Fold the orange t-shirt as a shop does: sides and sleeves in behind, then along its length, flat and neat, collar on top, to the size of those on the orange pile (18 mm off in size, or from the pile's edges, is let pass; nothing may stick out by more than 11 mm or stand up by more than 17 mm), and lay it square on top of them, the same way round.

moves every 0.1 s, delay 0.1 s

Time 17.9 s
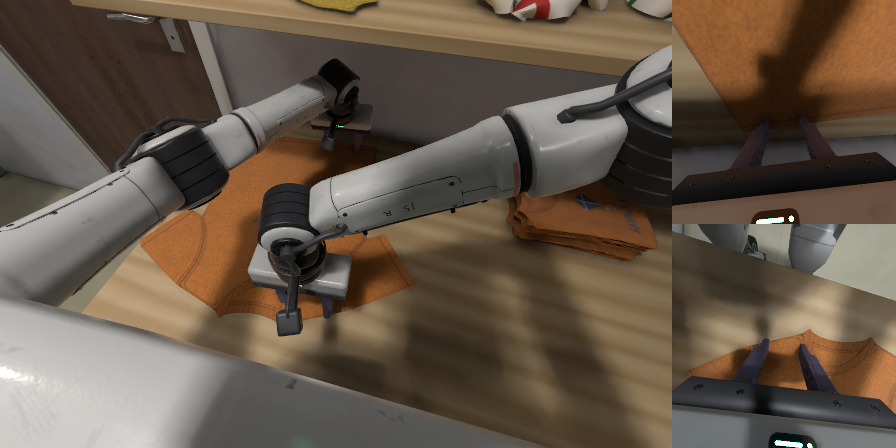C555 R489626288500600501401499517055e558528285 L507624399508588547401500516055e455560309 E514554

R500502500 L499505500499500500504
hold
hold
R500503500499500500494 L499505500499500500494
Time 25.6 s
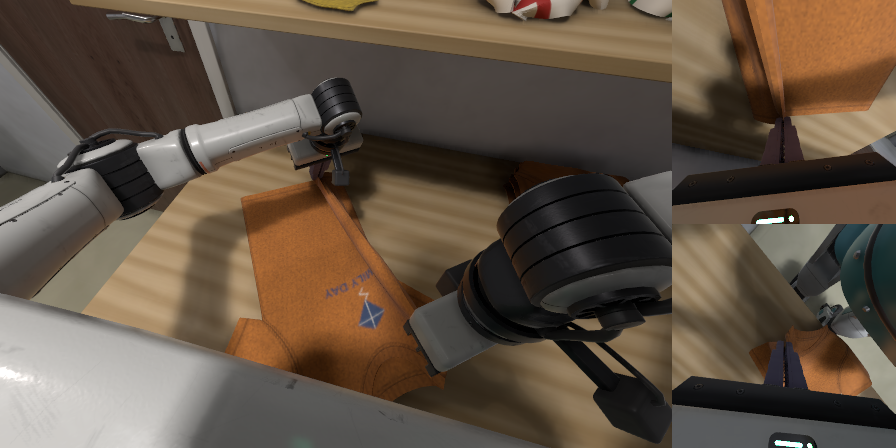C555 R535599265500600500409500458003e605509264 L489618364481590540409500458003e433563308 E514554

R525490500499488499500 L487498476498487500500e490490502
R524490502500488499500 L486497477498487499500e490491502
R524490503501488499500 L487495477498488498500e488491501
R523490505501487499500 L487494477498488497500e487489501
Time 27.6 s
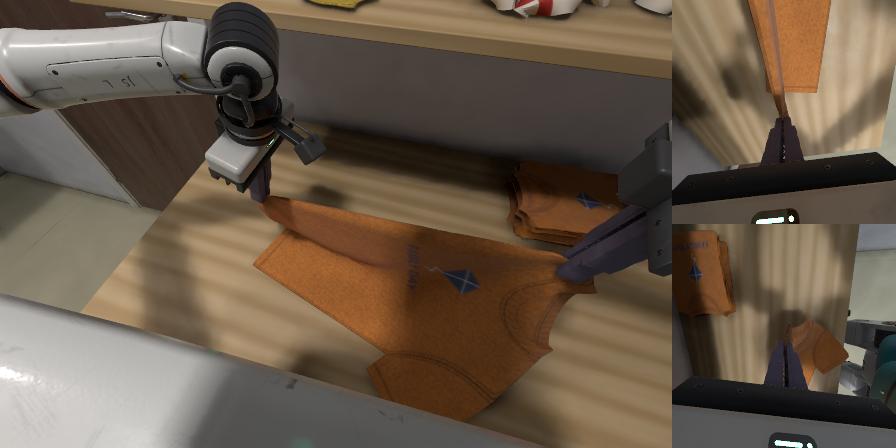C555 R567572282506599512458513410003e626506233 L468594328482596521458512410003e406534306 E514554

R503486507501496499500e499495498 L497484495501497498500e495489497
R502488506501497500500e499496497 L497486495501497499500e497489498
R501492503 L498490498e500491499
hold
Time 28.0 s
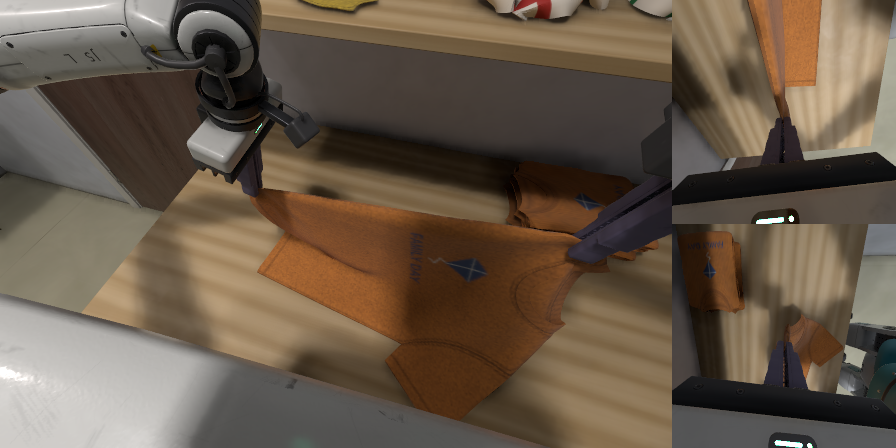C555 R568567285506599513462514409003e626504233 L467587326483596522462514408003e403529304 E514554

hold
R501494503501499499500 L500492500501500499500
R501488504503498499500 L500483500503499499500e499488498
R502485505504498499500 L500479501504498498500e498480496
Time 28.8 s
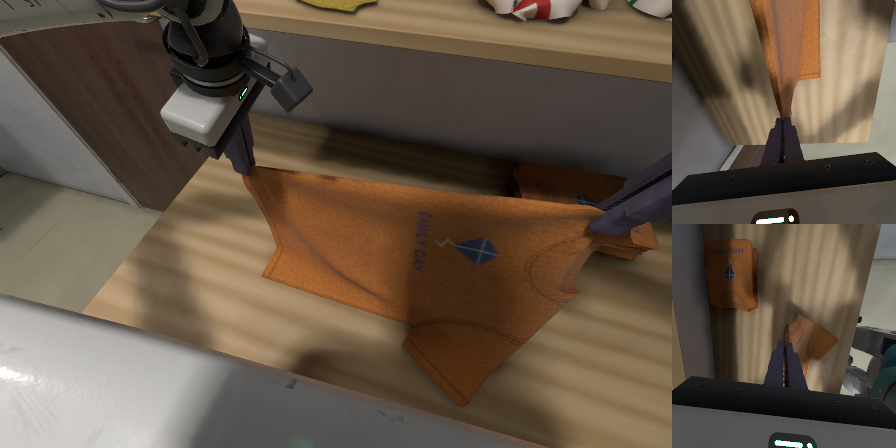C555 R570558288508598521466522409003e625502231 L467574326486595528466522409003e402520302 E514554

R504480508507498497500 L501471502506498497500e496482493
R504481508507498497500 L500470503506498497500e496487494
R504481509508498497500 L500470503507499497500e496487493
R504482509508498497500 L501470503508499496500e495483490
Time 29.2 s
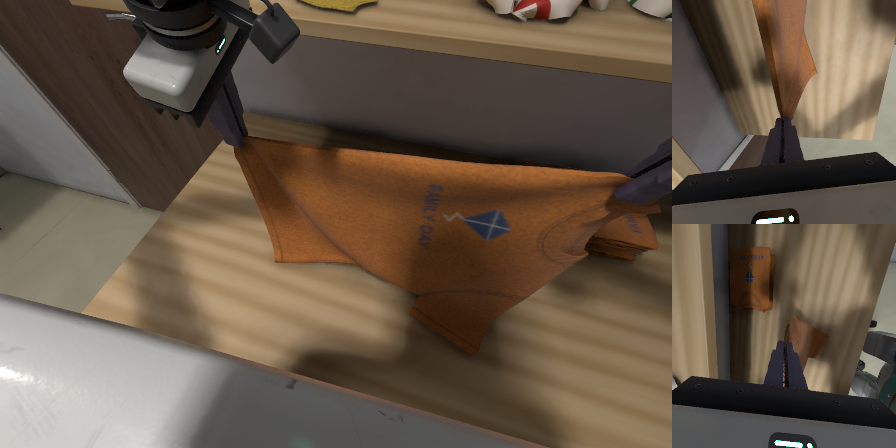C555 R571549292511594531470533410003e625500229 L467561327490592537469532411003e400513299 E514554

R504482509508499497500 L501471504508498496500e496483490
R504483510509499498500 L501472505507499496500e497488492
R504484512509498498500 L502473507508499497500e497491494
R504485512508498497500 L502474508508499497500
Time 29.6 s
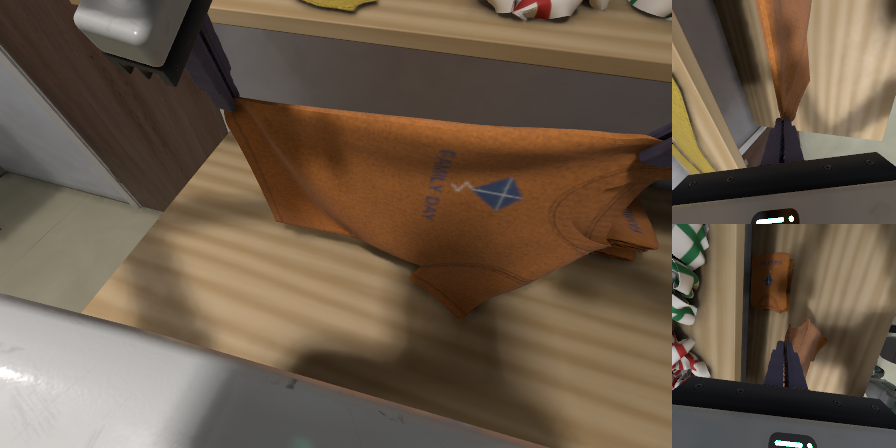C555 R573541296513589543473545415003e625498227 L467549329495588547473544414003e398506295 E514554

R504486512508499497500 L502475509508499497500
R503488512508500497500 L502478510508500496500
R503489512508500497500 L503480509508500497500
R503490511508499498500 L502482508507500497500
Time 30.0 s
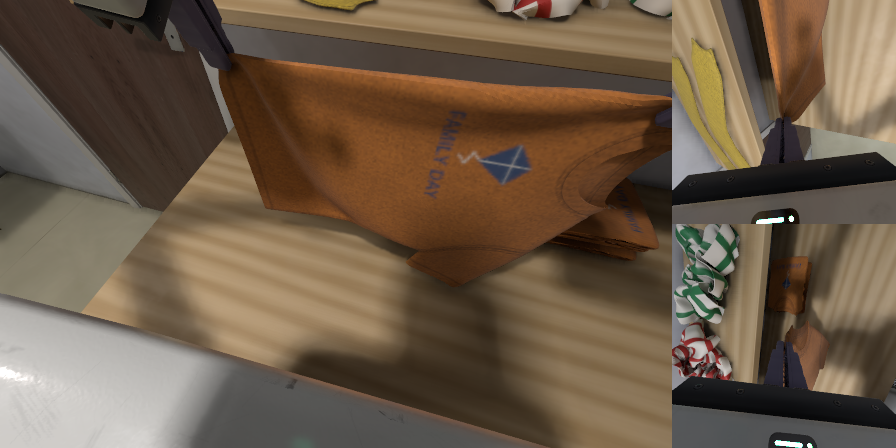C555 R575535301517583553476556420003e625498226 L468538333499582557476555420003e397504293 E514554

R503492509507499499500 L502485507506500498500
R502495505 L501491505504500499500
R500498502501500499500
R500500501
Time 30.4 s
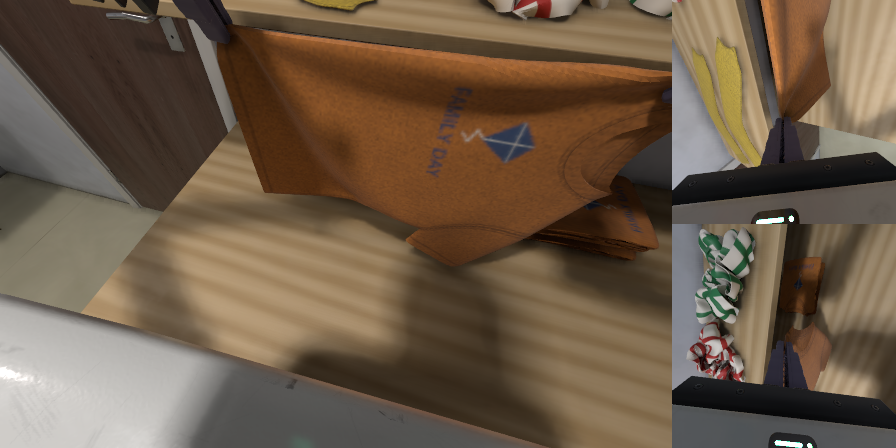C555 R575533304517579559478562425003e625498225 L469533336501578563477561424003e397503293 E514554

hold
hold
hold
B499500500
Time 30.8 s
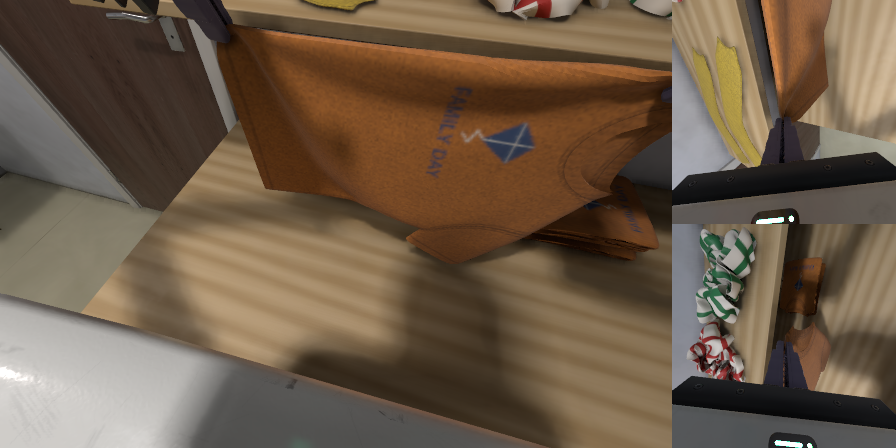C555 R575533305518578559478562425003e625498225 L469533336501578563477561424003e397503293 E514554

R500500501 L500500501
R501500502 L501500502 B498500500
R501500503 L501500503 B497500500
R501500504 L501500504 B496500500
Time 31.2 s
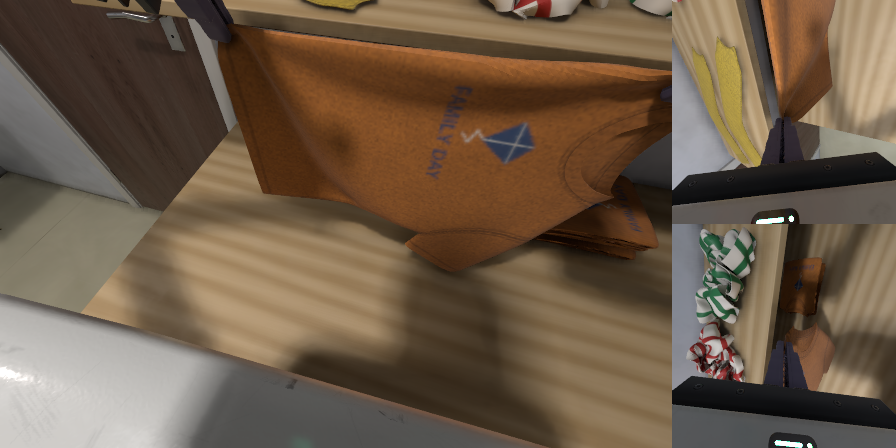C555 R576533305518579559478562425003e625498226 L469533336500578563477561424003e397503293 E514554

R501499505 L501499505 B495500500
R501500506 L502500506 B494500500
R502500507 L502500506 B493500500
R502500508 L502499507 B492500500
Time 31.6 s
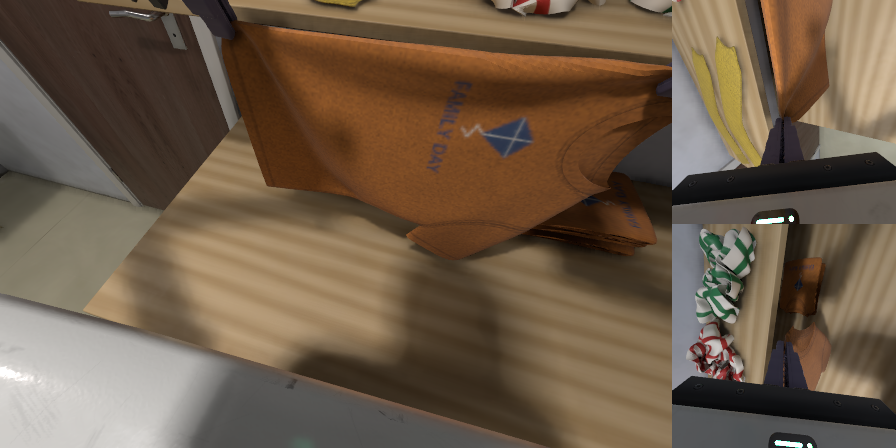C555 R576533308518579559478562424003e625498227 L470533339500578563477561424003e398503294 E514554

R502500508 L502499509 B491500500
R502500509 L502500510 B490500500
R503499510 L503500510 B489500500
R503499511e498497503 L503500511 B489500500
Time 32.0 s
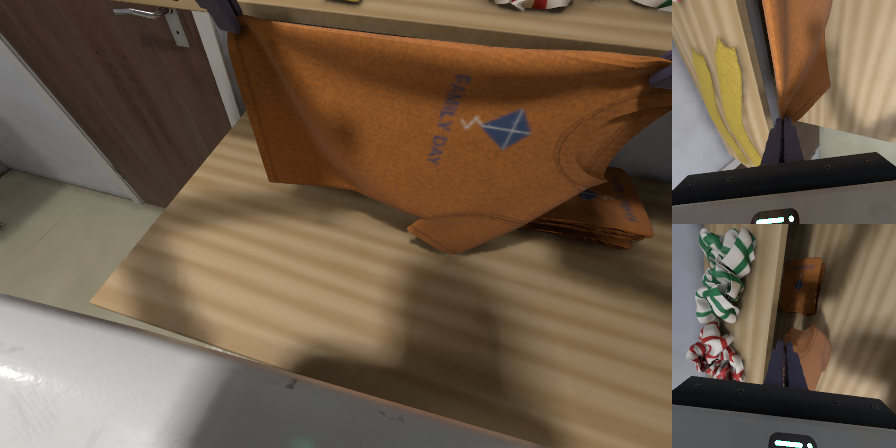C555 R577533312518579559478562424003e625498229 L471533343500578563477561424003e399503295 E514554

R503500511 L503500512 B488500500
R503500513 L503500513 B487500500
R504500513 L503500512 B487500500
R504499513 L503499513 B486500500
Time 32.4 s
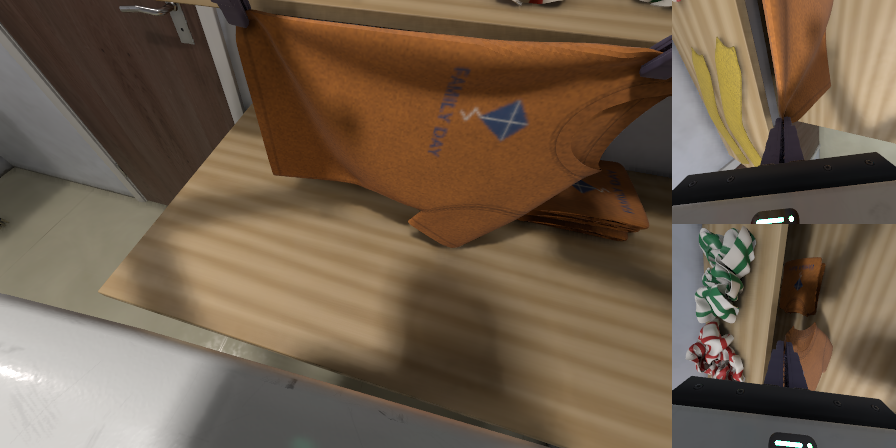C555 R579533317518579559478562424003e624498231 L472533348500578563477561424003e401504297 E514554

R504500514 L504500515 B486500500
R503500515 L504500515 B485500500
R504499516 L504499515e505498502 B484500500
R504500515 L503499515e505498502 B484500500
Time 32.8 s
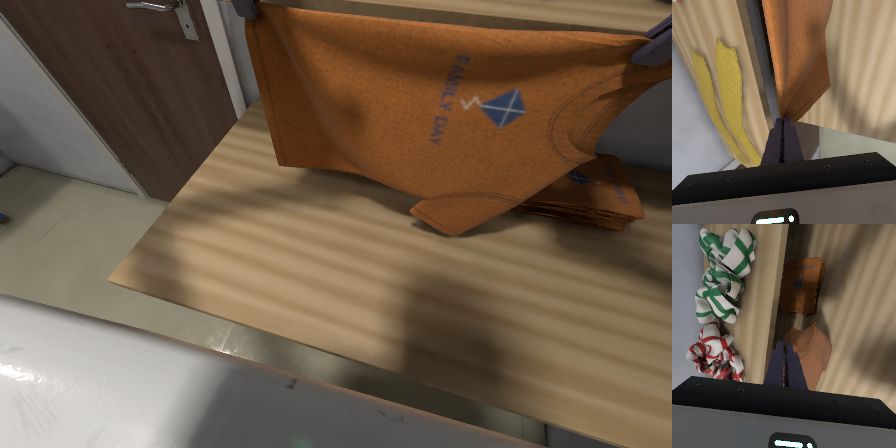C555 R580533323518579559478562424003e623498234 L474533354500578562477561424003e403504299 E514554

R504500515 L504499515e505499503 B484500500
R504500516 L505500516 B484500500
R505499517 L504500517 B483500500
R505499516 L504500516 B483500500
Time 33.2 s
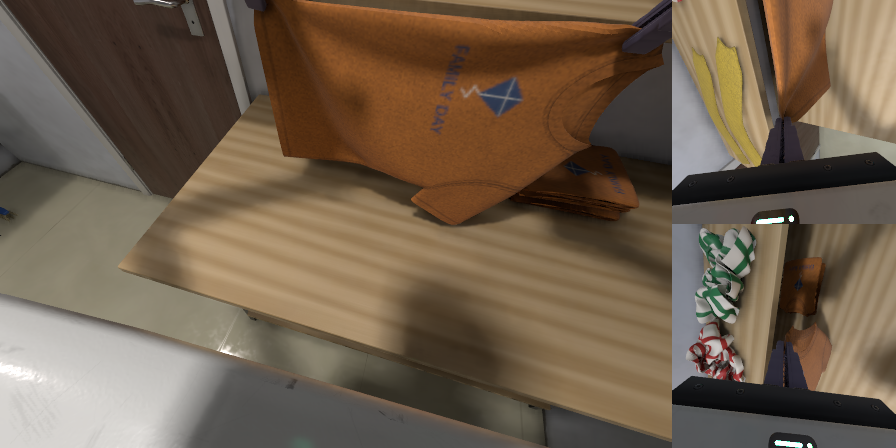C555 R582533330518579559478562424003e621498238 L476533361500578562477561424003e406503300 E514554

R504500516 L504500516 B483500501
R504500517 L504500517 B483500501
R504500517 L504500517 B483500500
R504500516 L504499516 B483500500
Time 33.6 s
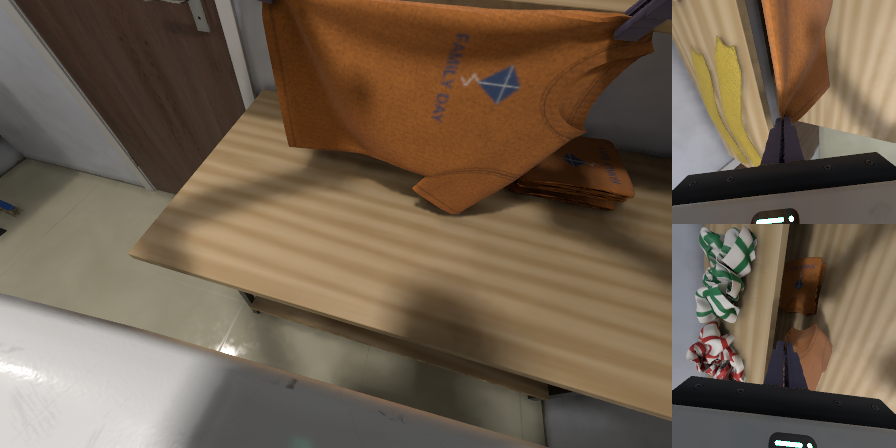C555 R584533338518579559478562424003e619499242 L478533369500578562477561424003e410504302 E514554

R504499516 L504499516 B483500500
R504499516 L504500516 B483500500
R504500516e494498507 L504500516 B484500500
R504500515 L504499516 B485500500
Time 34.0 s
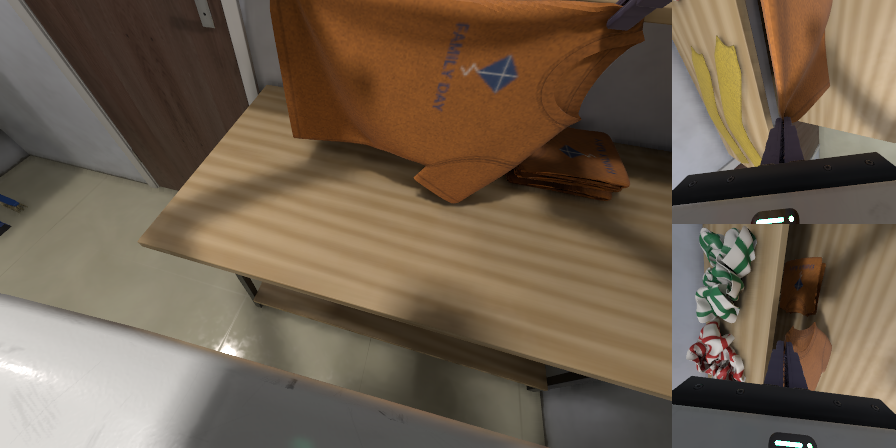C555 R586533345517579559478562424003e617499246 L479533376500578562477561424003e414504304 E514554

R504499515 L504500515 B485500500
R504500515 L504500514 B485500500
R504499514 L503500514 B485500500
R504500513 L503500514 B486500500
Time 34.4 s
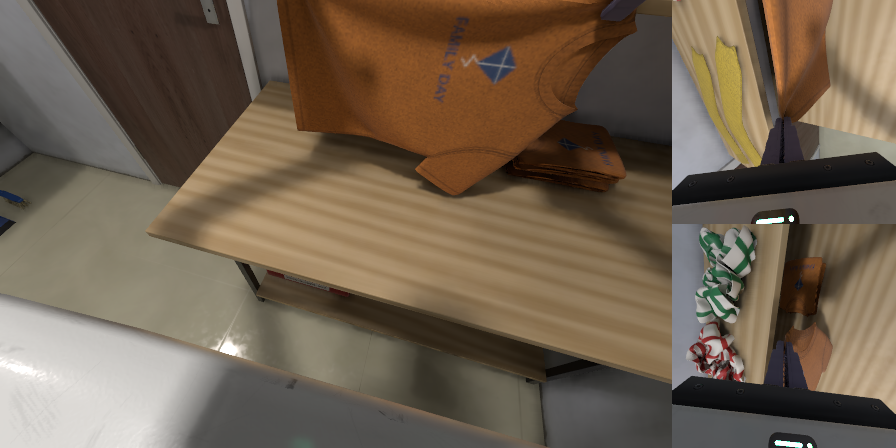C555 R587533351518579559478562424003e614499250 L481533382500578563477561424003e418504306 E514554

R503500513 L503500513 B487500500
R503500513 L503499513 B487500500
R503499511 L503499512 B488500500
R503499510 L503500510 B489500500
